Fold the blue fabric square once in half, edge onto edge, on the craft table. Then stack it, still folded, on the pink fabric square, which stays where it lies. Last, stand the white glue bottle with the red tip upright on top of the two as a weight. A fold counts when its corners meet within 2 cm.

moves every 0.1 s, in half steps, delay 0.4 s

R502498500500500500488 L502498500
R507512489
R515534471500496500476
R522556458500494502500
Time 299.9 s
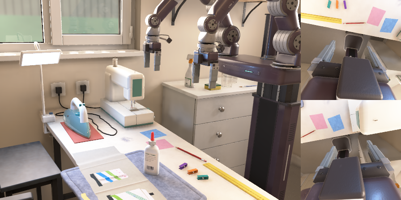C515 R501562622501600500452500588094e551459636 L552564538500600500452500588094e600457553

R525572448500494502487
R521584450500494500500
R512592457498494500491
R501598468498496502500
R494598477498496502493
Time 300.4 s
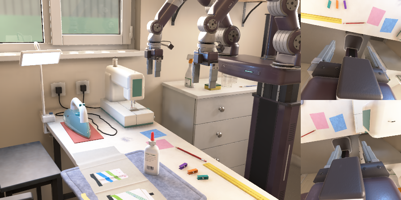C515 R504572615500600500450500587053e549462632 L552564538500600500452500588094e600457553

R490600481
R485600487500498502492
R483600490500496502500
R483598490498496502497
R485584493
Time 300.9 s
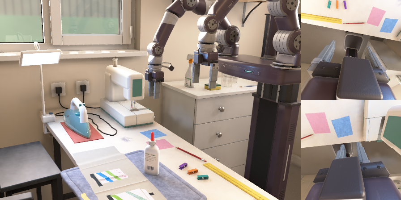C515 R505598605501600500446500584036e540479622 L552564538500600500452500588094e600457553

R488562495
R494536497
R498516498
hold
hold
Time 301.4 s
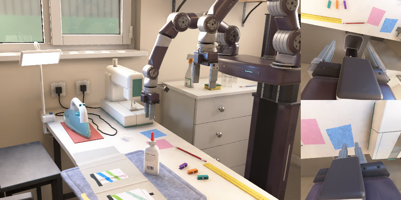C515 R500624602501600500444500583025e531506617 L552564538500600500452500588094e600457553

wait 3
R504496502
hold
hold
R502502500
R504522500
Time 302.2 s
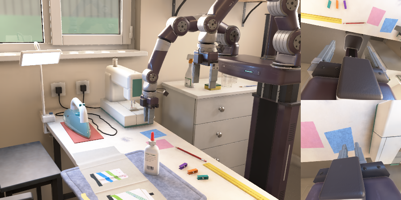C515 R500626602500600500444500583025e531508617 L552564538500600500452500588094e600457553

R506542501
R506544501
R504536500
R504528500
R504520500
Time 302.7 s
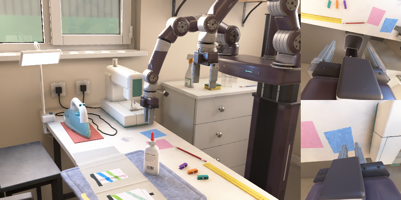C515 R500628602500600500444500583025e531510617 L552564538500600500452500588094e600457553

R502510500500500502500
R502504502
R502502502
hold
hold
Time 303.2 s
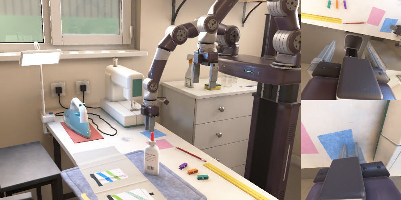C515 R501638602500600500444500583025e530519616 L552564538500600500452500588094e600457553

R502502500500500500492
R502502498500498500490
R504502498500498500490
R504502498500500500492
R504502498
R504502498
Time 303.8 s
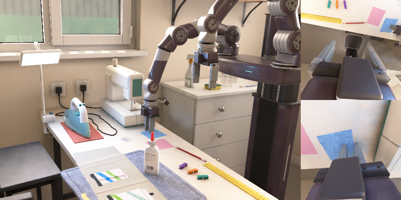C515 R501638602500600500444500583021e530519616 L552564538500600500452500588094e600457553

R504502496
hold
R504502498
R504498500
R504486500
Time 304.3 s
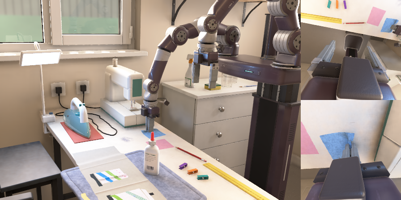C515 R501638602500600500444501583007e530519616 L552564538500600500452500588094e600457553

R502474500
R502476500
R502486500
hold
hold
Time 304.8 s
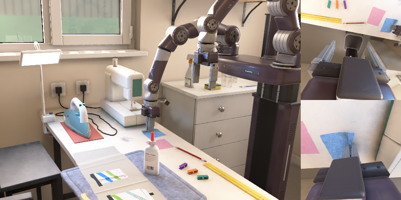C515 R501638601500600500444501583007e531518616 L552564538500600500452500588094e600457553

hold
hold
R511486491513500509500
R518474480525500516500
R523476468528500521500
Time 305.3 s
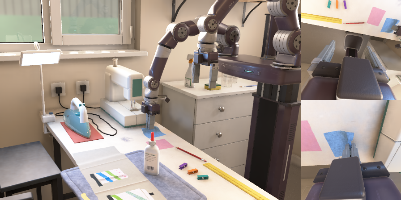C515 R501634601500600500444500583007e531515616 L552564538500600500452500588094e600457553

R525486464530500521500
R525500462528500521500
R523512464524500518500
R521522472521500514500
R516524479515500511509
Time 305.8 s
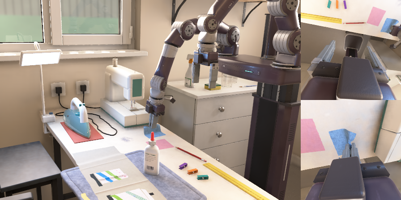C515 R505631596489598516445480581007e537512607 L552564538500600500452500588094e600457553

R509516491507500507500
hold
hold
R504498500496500498508
R513496485489500491500
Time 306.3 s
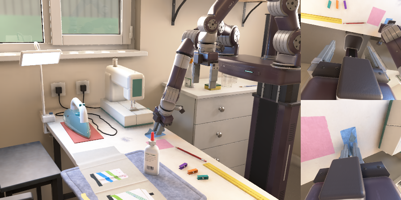C515 R510635588476591535449458575016e548522595 L552564537500600500452500588094e600457553

R521490472479500486503
R514472483474500482500
R500458504472500479500
R484458527472500481500
R472468546474500482500
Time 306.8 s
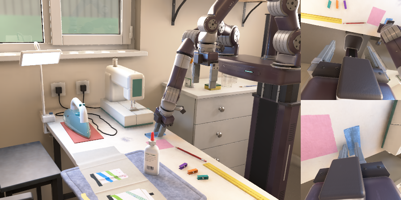C515 R512635586480593530448464577027e548522594 L552564538500600500452500588094e600457553

R467480549477500486500
R472486542483500490500
R484492525491500493500
R495496510
hold
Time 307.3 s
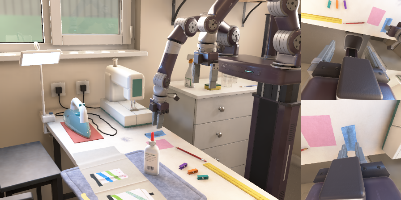C515 R509627591496600506444493583027e539508604 L552564538500600500452500588094e600457553

hold
hold
hold
R501522494500502500500
R501546490
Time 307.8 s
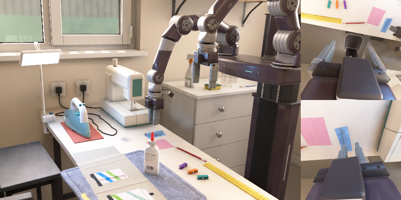C515 R505626595500600500444500583027e534507612 L552564538500600500452500588094e600457553

R501548490500502500500
R501536494
R500526498
R502522500500500500494
R504512498
R507504495500500502488
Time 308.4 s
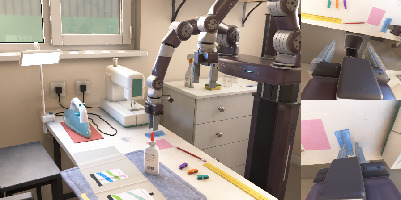C515 R505633593500600500445500584027e534514610 L552564538500600500452500588094e600457553

R505500494
R507500495500500500494
R507500495
R507500495500500500495
R507500495
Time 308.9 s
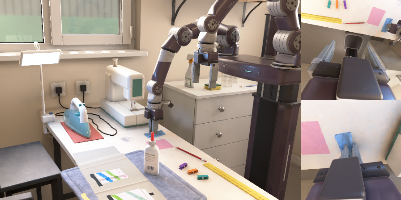C515 R506638593500600500445500584013e534519610 L552564538500600500452500588094e600457553

R505500494
R504500496
R502496500498500500500
R502480502492500495500
R502460502487500491500
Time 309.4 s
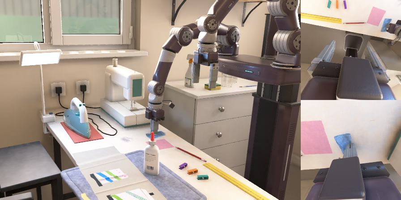C515 R507638591500600500445500584002e535519608 L552564538500600500452500588094e600457553

R504450500483500488500
R507446495481500486500
R511454485481500486500
R514462479483500488500
R509476485489500493500
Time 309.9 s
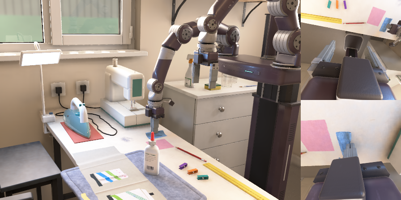C515 R507634590503600495445505584002e534515610 L552564538500600500452500588094e600457553

R507490495494500495500
hold
hold
hold
hold
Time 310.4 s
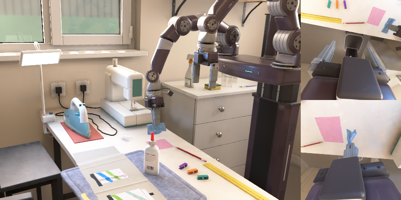C515 R509624587512597481447523582002e533507615 L552564538500600500452500588094e600457553

hold
hold
hold
hold
hold
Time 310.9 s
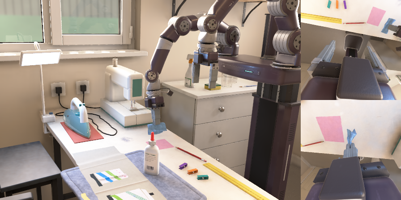C515 R509624587513597480447524581002e533508615 L552564538500600500452500588094e600457553

R511498469494504497500
R520500436487506493500
R526502414483508490500
R529502404481510490500
R529500398479512490500
R527500402479512490500
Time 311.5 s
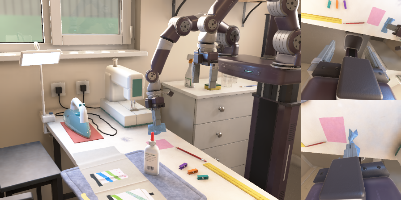C515 R510624582514596477449527582002e533508614 L552564538500600500452500588094e600457553

R521510420481510490500
R513520445485508493500
R497528492492504497500
R485532531502502502500
R477530550509500507500
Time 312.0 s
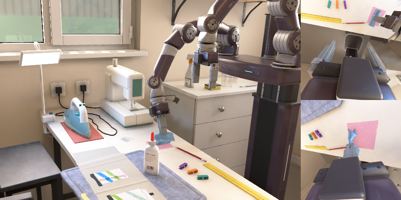C515 R517625557520590461460544580002e538515605 L552564538500600500452500588094e600457553

R477526554513500507500
R479522550517500508500
R482516543517500510513
R490508523511500507500
hold
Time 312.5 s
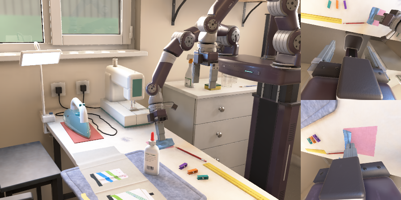C515 R514633560519590460462544581002e537524606 L552564538500600500452500588094e600457553

hold
hold
hold
R494476520512500505513 L483516486493494507500
R487454537521500510523 L462532471485486515500
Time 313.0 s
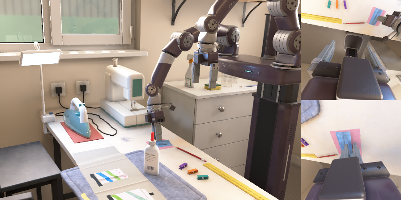C515 R511636567514594469460535585015e536525607 L552564538500600500452500588094e600457553

R486432543525500512500 L451542462480482518500
R490418549525500510509 L447544459478480520500
R490414563521500508500 L448544457478480522500
R491416576517500508509 L448542457478480524500
R491418580517500508500 L446542457478480524500
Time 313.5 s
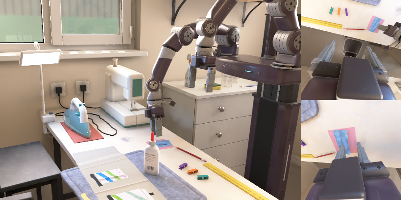C515 R509630572510597478459524588038e536518607 L547568533494600493446503584094e597460552

R491420578516500505504 L443542459478480524500
R494436562514500503500 L445540459476480522500
R496452548512502503500 L446540457476480524500
R500472528 L446540455478482524500
R501488510 L448540457478482524500
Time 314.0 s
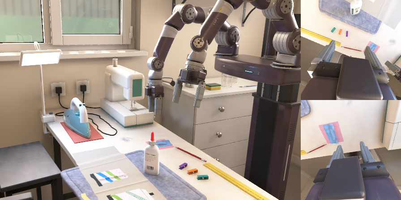C515 R506608590501600494458506590060e538494612 L533581522480594472430506572094e588471551

L448540457476480522500
L449538459478480522500
R502498502 L457532466480484520500
L466526473482488517500
L480514482489492511500
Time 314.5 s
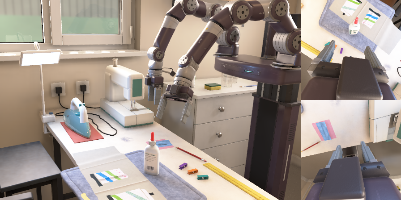C515 R505599598500600499458500591060e540484617 L518593510470581450418504556094e582492551

hold
hold
hold
hold
hold
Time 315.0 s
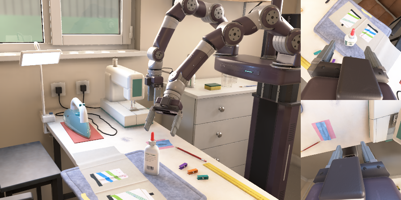C515 R505599598500600500458500591060e540484617 L509601503468570436411501545094e577512552

hold
hold
L504496500
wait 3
L495520486500494502500
L487544469500490502493
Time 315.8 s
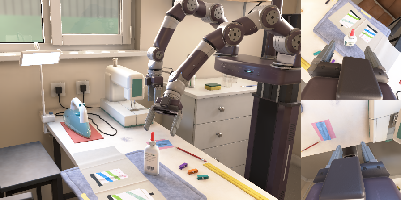C515 R505599598500600500458500591060e539484617 L509601503467570436411500546094e577513552

L482556456500492500500
L478554450500496500497
L482546454
L487538463
L490528473
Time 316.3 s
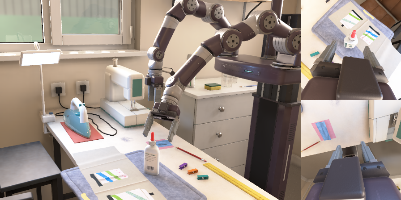C515 R505599598500600500458500591060e539484617 L507607499470569434409500541087e575519550

L494520477
L497512486
L499504494
hold
hold
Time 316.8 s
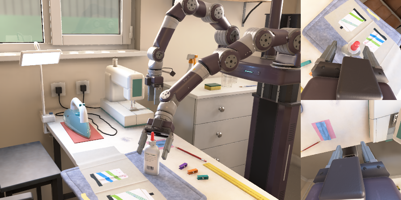C515 R505599598500600500458500591060e540484617 L502618488472570434408500540084e573537545

hold
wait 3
L504496502
hold
hold
hold
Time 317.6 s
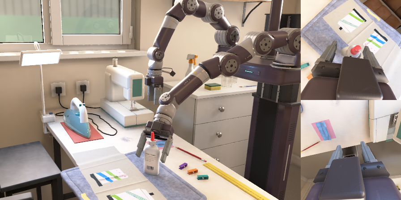C515 R505599598500600500458500591060e540484617 L501619487471569434409500540084e574542544

L502498502500500500484
L500498502500500500460
L500498502500500500474
hold
hold
L504492502
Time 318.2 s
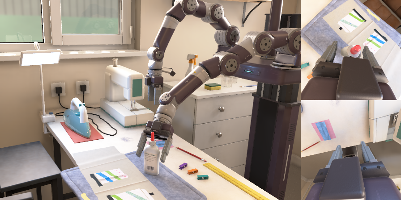C515 R505599598500600500458500591060e540484617 L501619487471569434409500540068e574541544

L504470502
L503446506500502500500
L506446525500510500500
L506460547500518500500
L506476563500526500500
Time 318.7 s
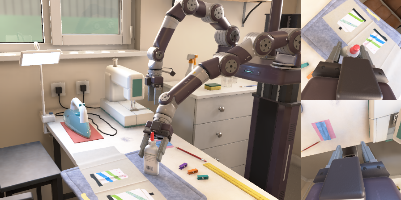C515 R505599598500600500458500591060e539484617 L501619487471569434409500540056e574542544

L507490575500532500500
L509498581500536498500
L509500583500536498500
L508500585500536500500
Re500502500 L508500585500536500500e532490527
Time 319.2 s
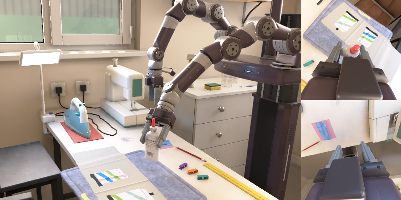C515 R505599598500600500458500591060e540484617 L501609496462569438415500552056e575525547

L508500585500536500500e534494525
L510500585500538500500e538502523
L510500585500538500500e538506521
L510500585500536500500e536506521
L508500585500536500500e530506521
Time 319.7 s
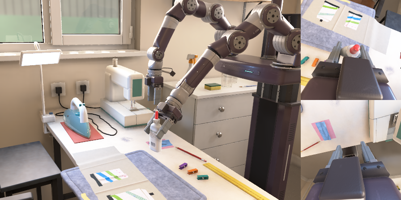C515 R505599598500600500458500591060e540484617 L504609521443569456439500579056e586520557

L508500585500536500500e530508519
Re494498495 L509502581502532500500e524510518
L509506575502526500500
L508512563500516500500
L509520551
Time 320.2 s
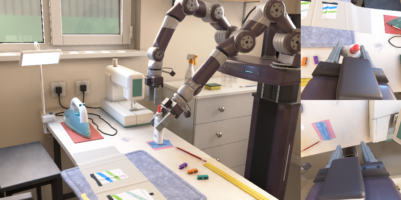C515 R505599598500600500458500591060e540484617 L506610541433569474465501594056e594520562

L507510531
L505502512
L502498504
hold
hold
